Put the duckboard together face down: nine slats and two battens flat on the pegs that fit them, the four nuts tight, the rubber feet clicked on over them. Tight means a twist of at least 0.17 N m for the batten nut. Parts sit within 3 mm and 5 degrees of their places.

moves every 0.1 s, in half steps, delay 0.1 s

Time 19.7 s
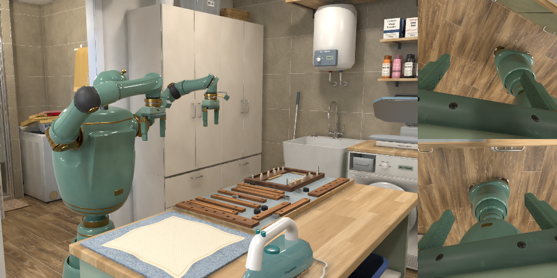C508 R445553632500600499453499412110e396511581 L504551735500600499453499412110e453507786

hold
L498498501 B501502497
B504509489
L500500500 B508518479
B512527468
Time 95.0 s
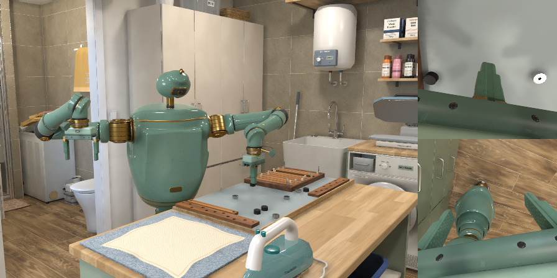C508 R375573621499600500401499515110e323547661 L548608657500600501435501424000e588537715

L410502399
L409504401
L408504404
L408506404
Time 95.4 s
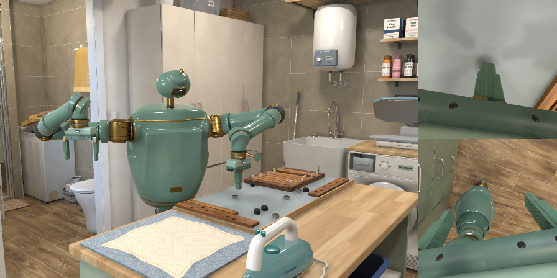C508 R375573621499600500401499515110e323547661 L531608639500600502435501424000e577533687

L408510406
L416512416
L426514429
L448516450
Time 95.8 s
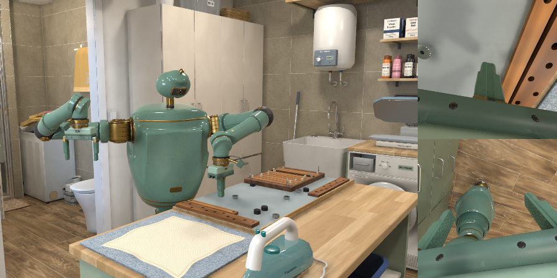C508 R375573621499600500401499515110e323547661 L510611617499600502435501424000e559535666

L469516468
L487510485
hold
hold
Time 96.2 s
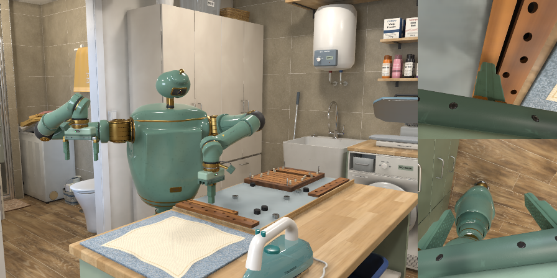C508 R375573621499600500401500515110e323547661 L502614609499600501435500424000e551538659

L502510499
L501522497
L502520499
L501508502
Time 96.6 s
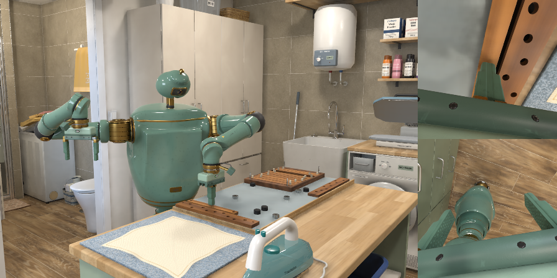C508 R375573621500600500401500515110e323547662 L502615609499600500435500424000e551539659

L504504507
L510504511
L513504513500500500500
L511502513
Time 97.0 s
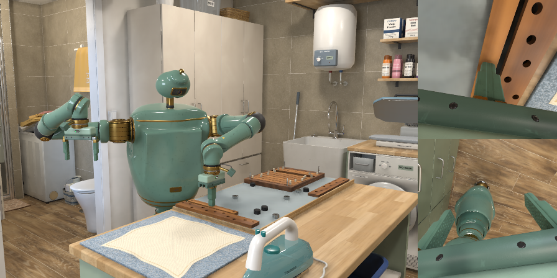C508 R375573621500600500401500515110e323547662 L503617610499600500435499424000e552539660

L507496508
L503490503500500500538
L501484502
L501482502
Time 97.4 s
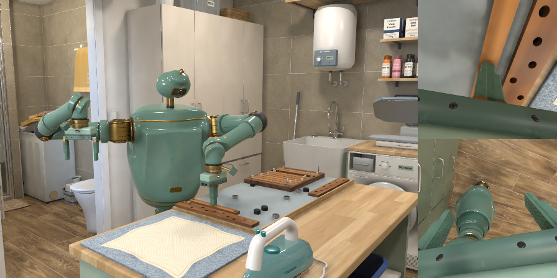C508 R375573621500600500401500515110e323547661 L504616611499600500435499424000e554539661

hold
hold
hold
hold
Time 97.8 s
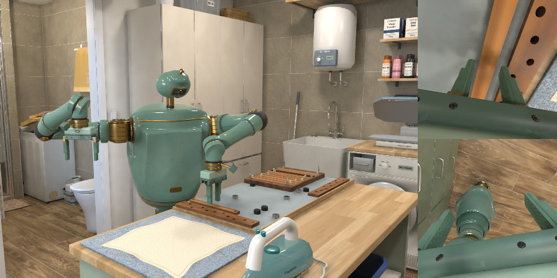C508 R375573621500600500401500515110e323547662 L505614612499600500435499424038e554537661

hold
L498506501500502500500
L498512501500504500500
L498516501500504500500
L501516502
L501510502
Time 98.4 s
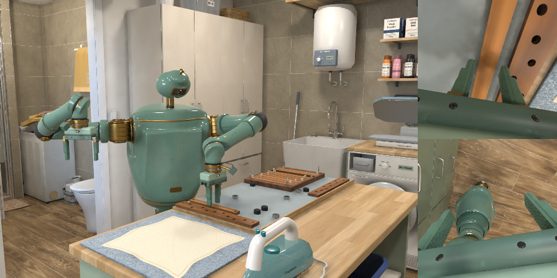C508 R375573621500600500401500515110e323547661 L504616611499600500434499425038e554539661

L501504502
hold
L500500500500500500462
hold
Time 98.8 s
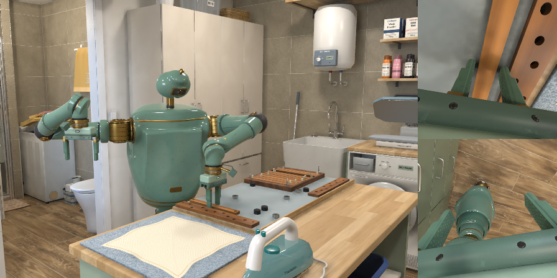C508 R375573621500600500401500515110e323547661 L504618612499600500433499425038e554540661

hold
hold
L501492502
L501478502
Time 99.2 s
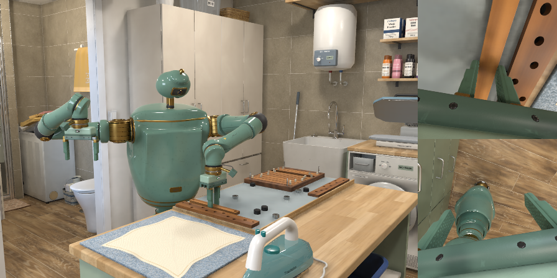C508 R375573621500600500401500515110e323547661 L504618612499600500433499425027e554540661

L500468500
L498462501
L500470500
L501484502
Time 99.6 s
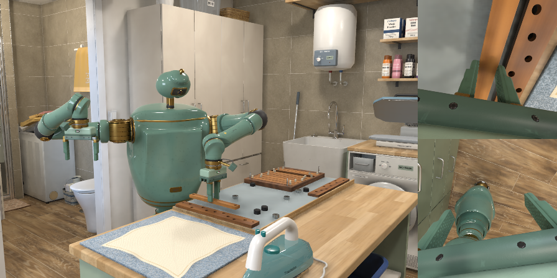C508 R375573621500600500401500515110e323547661 L504611611499600500433499425027e554536662

hold
hold
hold
L513488515
L531478530
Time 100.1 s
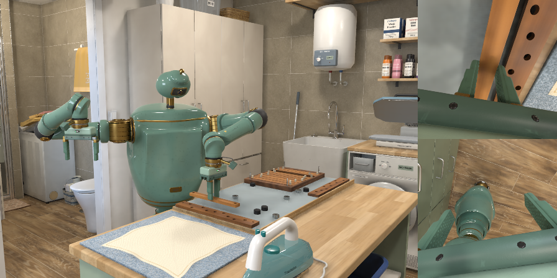C508 R375573621500600500401500515110e323547661 L504610612499600500433499425027e554535662

L555474553
L573476575
L585478586
L589482591
